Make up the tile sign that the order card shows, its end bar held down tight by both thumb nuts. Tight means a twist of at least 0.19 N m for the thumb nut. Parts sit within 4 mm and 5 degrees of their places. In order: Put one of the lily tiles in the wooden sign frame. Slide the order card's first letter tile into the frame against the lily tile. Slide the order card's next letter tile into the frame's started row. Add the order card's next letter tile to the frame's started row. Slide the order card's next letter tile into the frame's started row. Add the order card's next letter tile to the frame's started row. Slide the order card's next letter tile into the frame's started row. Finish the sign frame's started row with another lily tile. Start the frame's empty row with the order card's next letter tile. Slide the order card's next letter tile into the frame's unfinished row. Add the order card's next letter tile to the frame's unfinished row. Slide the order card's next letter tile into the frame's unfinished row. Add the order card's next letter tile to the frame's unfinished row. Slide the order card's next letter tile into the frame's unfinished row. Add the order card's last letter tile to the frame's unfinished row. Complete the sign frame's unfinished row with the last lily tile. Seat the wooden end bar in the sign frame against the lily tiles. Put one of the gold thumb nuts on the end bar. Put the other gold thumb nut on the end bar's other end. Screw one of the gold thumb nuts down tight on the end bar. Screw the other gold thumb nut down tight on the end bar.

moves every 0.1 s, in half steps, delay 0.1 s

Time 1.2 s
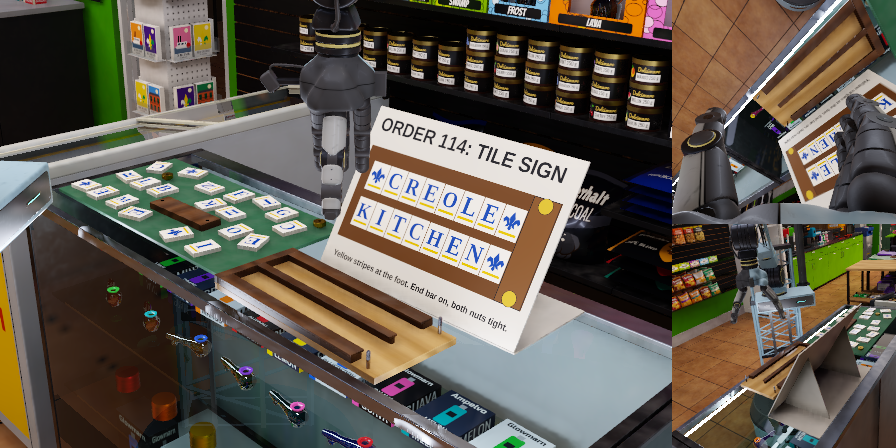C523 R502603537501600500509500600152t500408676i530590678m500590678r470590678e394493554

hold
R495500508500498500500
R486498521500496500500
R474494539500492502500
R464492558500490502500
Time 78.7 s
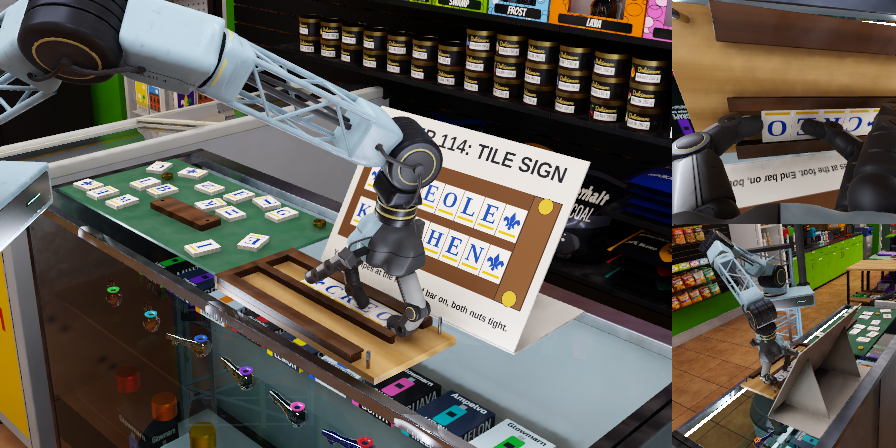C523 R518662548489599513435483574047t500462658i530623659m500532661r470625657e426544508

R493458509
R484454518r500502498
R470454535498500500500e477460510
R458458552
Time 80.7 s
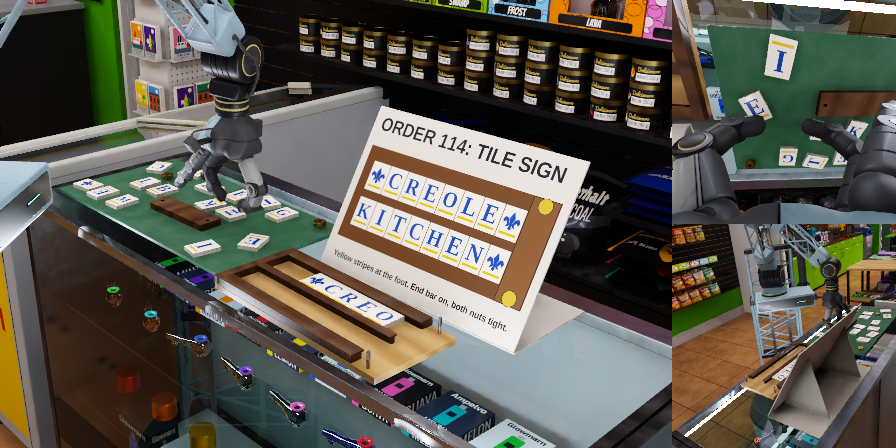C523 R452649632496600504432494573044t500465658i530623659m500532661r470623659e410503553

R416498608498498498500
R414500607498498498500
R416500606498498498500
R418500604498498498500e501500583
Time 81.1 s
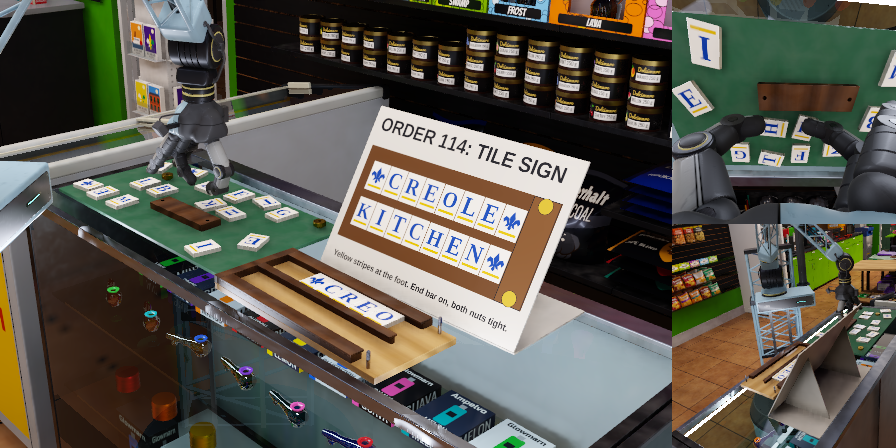C523 R435649654498600502431497572044t500465658i530623659m500532661r470623659e409500570

R421498602498498498500e510510574
R421500598
R423502596498500498500
R423506596498500498500
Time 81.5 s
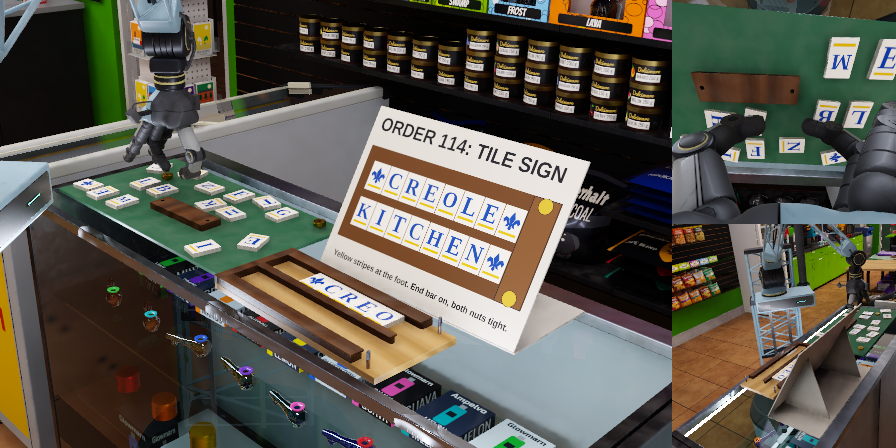C523 R419649675499600500430499572044t500465658i530623659m500532661r470623659e410501587

R425512595498498498500
R432520585
R442526572500498498500
R454532557
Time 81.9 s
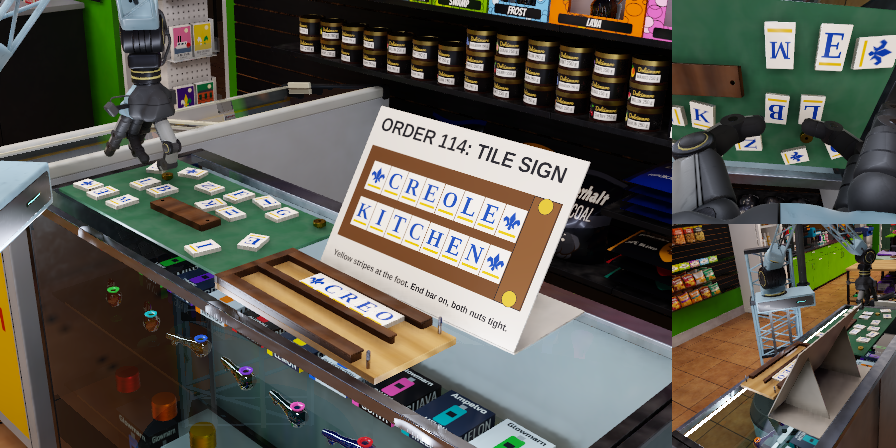C523 R404652693501600498430502571044t500465658i530623659m500532661r470623659e409505605

R468530539
R481526524
R491516511
R496508504500500500500
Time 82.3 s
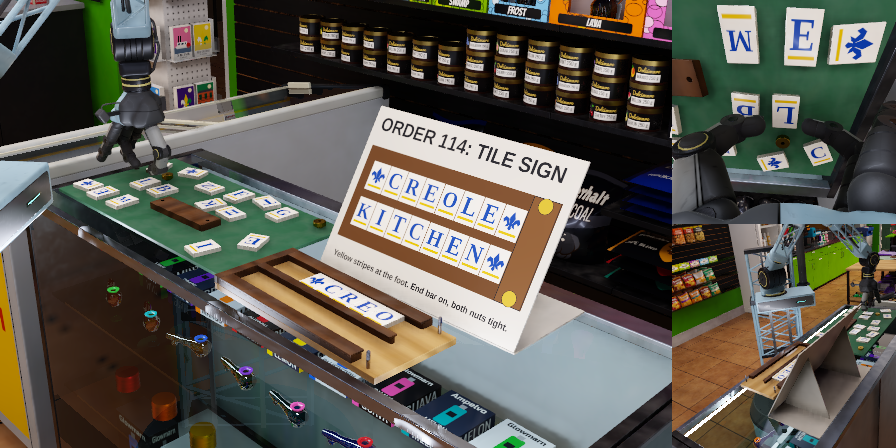C523 R398658701501600498430502571044t500465658i530623659m500532661r470623659e410510617

hold
hold
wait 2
R500516500
R500530500e512518515
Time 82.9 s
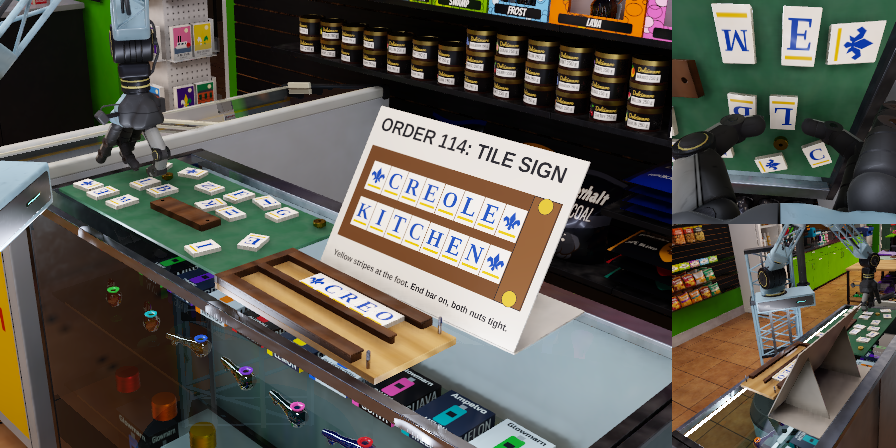C523 R398658701501600498430502571044t500465658i530623659m500532661r470623659e410510618

R500532500e512518517
R500522500e507512511
Re503506506
hold
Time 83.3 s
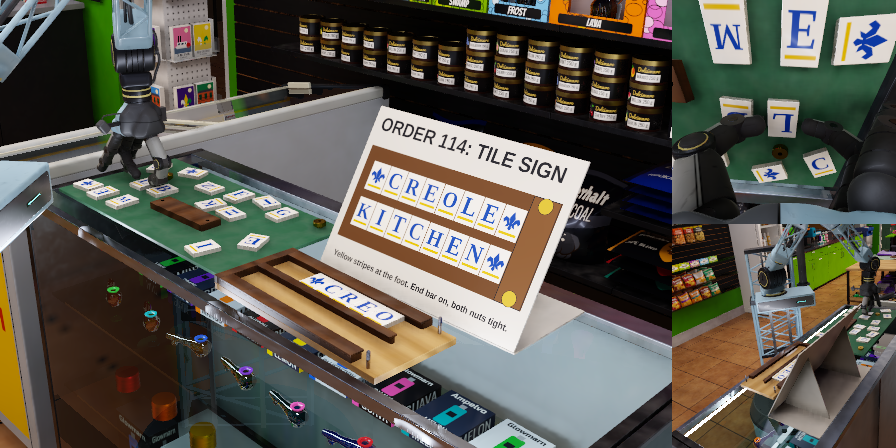C523 R398664701501600498430502571044t500465658i530623659m500532661r470623659e412513621

hold
Ri500502498m500498500r500502498
Rt500503500m500494500
R500500500
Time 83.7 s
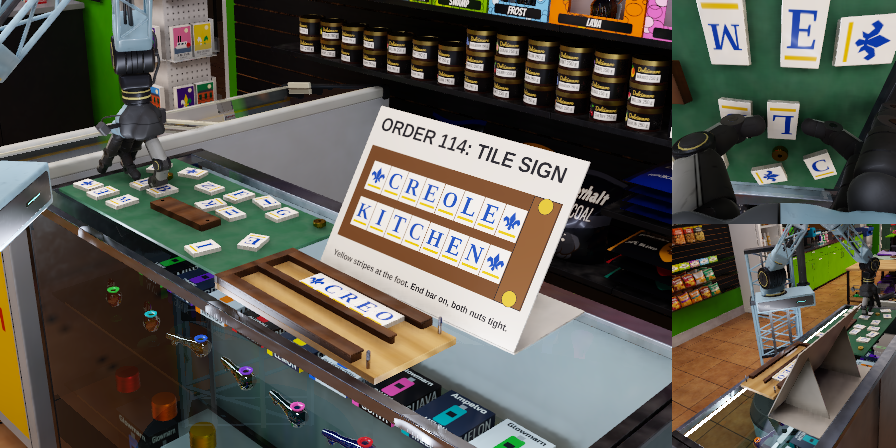C523 R398664701501600498430502571043t500465658i530623659m500532661r470622659e412513621

Rt500504500m500494500
Rt500506500m500494500
Rm500494500
Rt500500499m500499499
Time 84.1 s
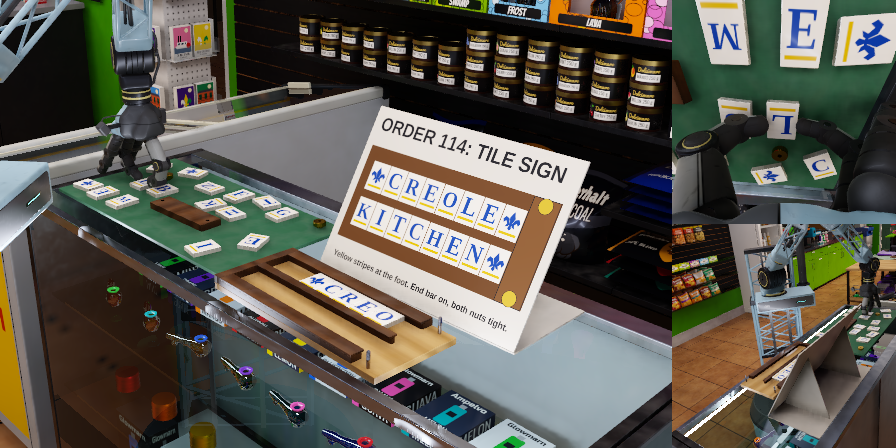C523 R398664701501600498430502571032t500469659i530622659m500525661r470622660e412513621

Rt500501499i500501499m500496498r500501499
Rt500501498i500498502r500498501
Rt500503499i500496503m500496499r500497503
Ri500496503r500497502
Ri500497502r500499501
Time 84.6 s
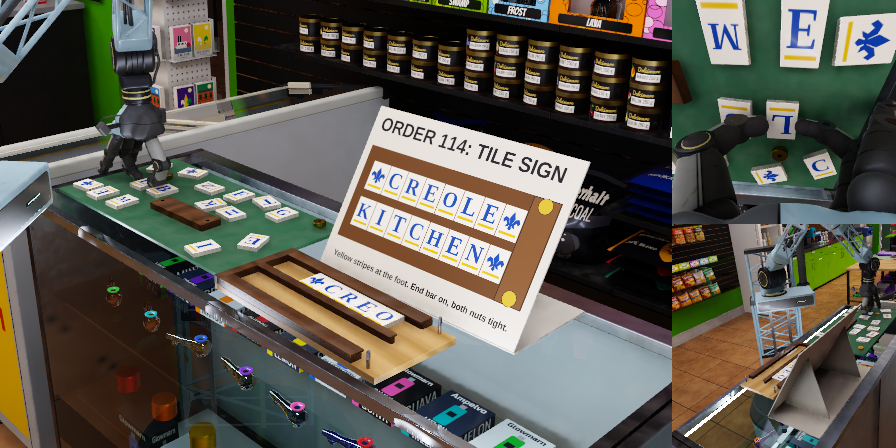C523 R398664701501600498430502571032t500469658i530616664m500524660r470617664e412513621

Rr500498501
Rr500496503
R500494498t500504498i500499500m500495498
R500480498i500498501m500494498r500493505
